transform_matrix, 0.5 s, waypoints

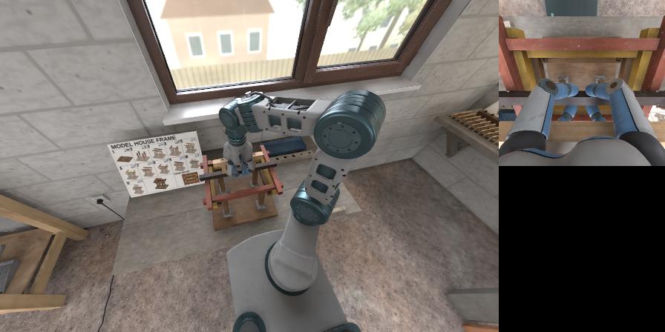R 419 82 286, 0 0 -100, 72 70 0, 25, tips 0 -22 157, 22 0 156, 0 22 157, -22 0 156. Base. Head -14 52. Camera 13 144 827, 60 -15 -78, -25 -97 0
matrix: -0.698 0.716 -0.005 0.419 0.716 0.698 -0.001 0.082 0.003 -0.004 -1.000 0.286; gripper: 0.025; thumb: 0.000 -0.022 0.157; index: 0.022 0.000 0.156; middle: 0.000 0.022 0.157; ring: -0.022 0.000 0.156
base: 0.000 0.000 0.000
head: -0.251 0.902

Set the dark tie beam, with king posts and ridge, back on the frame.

matrix: -0.698 0.716 -0.004 0.418 0.716 0.698 -0.001 0.082 0.003 -0.004 -1.000 0.281; gripper: 0.010; thumb: 0.000 -0.014 0.154; index: 0.008 -0.001 0.149; middle: 0.003 0.009 0.151; ring: -0.009 -0.001 0.150
head: -0.253 0.901
